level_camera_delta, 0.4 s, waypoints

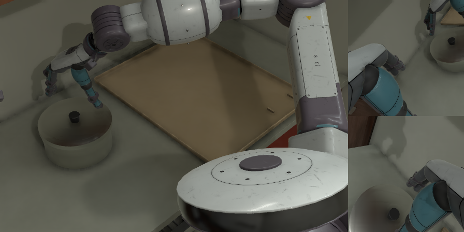R -262 865 1058, -1 100 0, -92 -1 39, 119, tips 21 -13 152, 30 129 154, 6 130 155. L -421 784 822, 0 100 0, 25 0 -97, 119, tips 21 14 152, 30 -130 154, 6 -130 154. Base. Camera 1047, 0 66 75, 100 0 0

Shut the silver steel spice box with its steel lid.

R602453558500500500500t500500501i500501500m500500500 L500500500500500500500 B500500500
